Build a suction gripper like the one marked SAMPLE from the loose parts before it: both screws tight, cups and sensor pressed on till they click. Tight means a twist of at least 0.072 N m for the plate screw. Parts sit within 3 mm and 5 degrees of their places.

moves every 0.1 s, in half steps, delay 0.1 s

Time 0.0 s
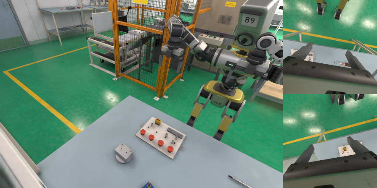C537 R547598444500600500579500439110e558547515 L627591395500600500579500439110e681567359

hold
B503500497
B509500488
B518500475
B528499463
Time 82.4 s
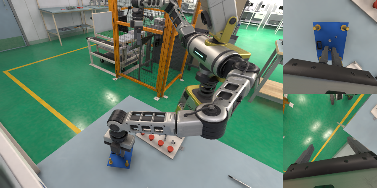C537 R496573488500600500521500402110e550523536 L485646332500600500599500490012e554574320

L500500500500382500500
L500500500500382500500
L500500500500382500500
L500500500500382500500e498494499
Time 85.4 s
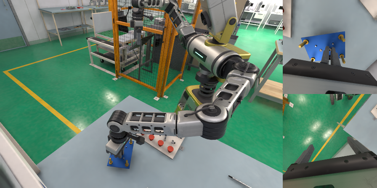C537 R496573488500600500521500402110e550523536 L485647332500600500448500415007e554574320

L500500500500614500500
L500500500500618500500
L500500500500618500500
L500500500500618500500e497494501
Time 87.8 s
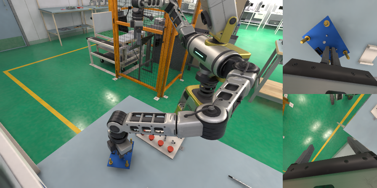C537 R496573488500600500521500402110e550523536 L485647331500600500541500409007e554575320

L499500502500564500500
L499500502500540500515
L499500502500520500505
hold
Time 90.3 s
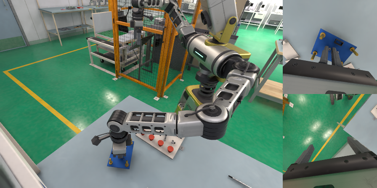C537 R496573488500600500521500402110e550523536 L485646332500600500466500594012e554574320

L500500500501382498500
L500500500498382499500
L500500500498382499500e497496501
L500500500500382500500
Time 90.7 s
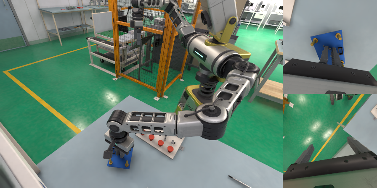C537 R496573488500600500521500402110e550523536 L485646332500600500405500532012e554574320

L500500500500382500500
L500500500500382500500
L500500500500382500500
L500500500500382500500e500494500
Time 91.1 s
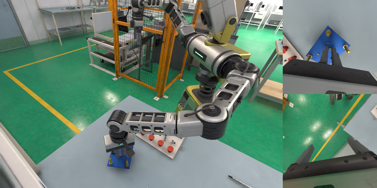C537 R496573488500600500521500402110e550523536 L485646332500600500416500446012e554574320

L500500500500390500500
L499500502500432500500
L500500500500476500500
hold
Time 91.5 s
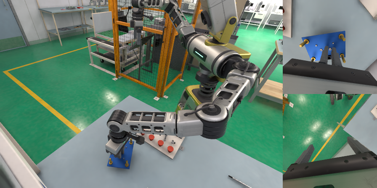C537 R496573488500600500521500402110e550523536 L485646332500600500455500411012e554573320

hold
L501502498
L501504498500500500488
L501504498
hold
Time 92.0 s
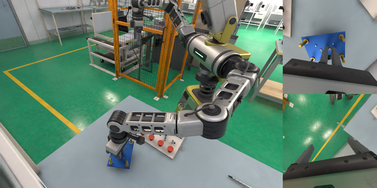C537 R496573488500600500521500402110e550523536 L485647331500600500455500411007e554574320

hold
L500502500500508500500
L500502500500550500500
L500502500500594500500
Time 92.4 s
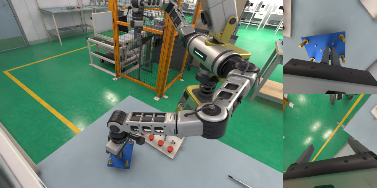C537 R496573489500600500521500402110e550523536 L485647331500600500448500415007e554574320

L500502500500614500500
L500502500500618500500
L500502500500618500500
L500502500500618500500
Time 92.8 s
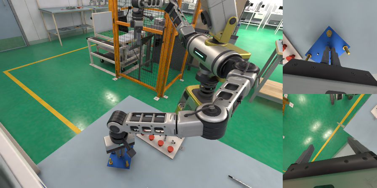C537 R496573489500600500521500402110e550523536 L485647331500600500401500483007e554574320

L500502500500618500500
L500502500500618500500
L500502500500618500500
L500502500500618500500
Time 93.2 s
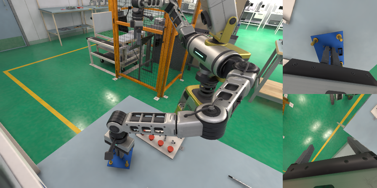C537 R496573489500600500521500402110e550523536 L485647331500600500425500566007e554575320

L501502498500618500500
L501502498500618500500e503494499
L501502498500618500500
L501502498500618500500
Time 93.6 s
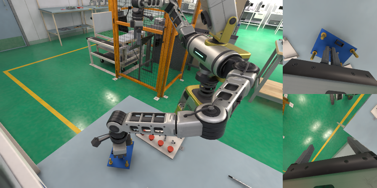C537 R496573489500600500521500402110e550523536 L485647331500600500505500600007e554574320

L501502498500616500500
L501502498500616500500
L501502498500618500500
L501502498500618500500
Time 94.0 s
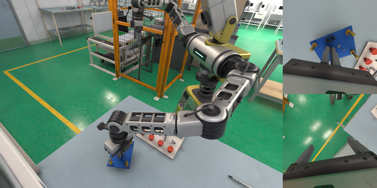C537 R496573489500600500521500402110e550523536 L485647332500600500581500559007e554574320

L501502498500618500500
L501502498500618500500
L501502498500618500500
L501502498500618500500
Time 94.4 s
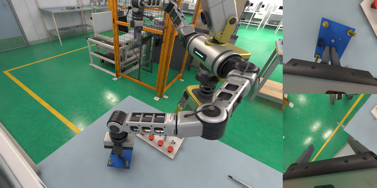C537 R496573489500600500521500402110e550523536 L485647332500600500597500474007e554575320

L499502497500618500500
L499502497500616500500
L499502497500604500500e497494501
L499502497500590500500
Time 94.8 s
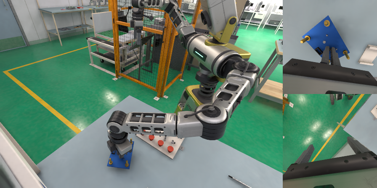C537 R496573489500600500521500402110e550523536 L485647331500600501542500409007e554574320

L499502497499564502500
L499502497499540502515
L499502497500520500505
hold
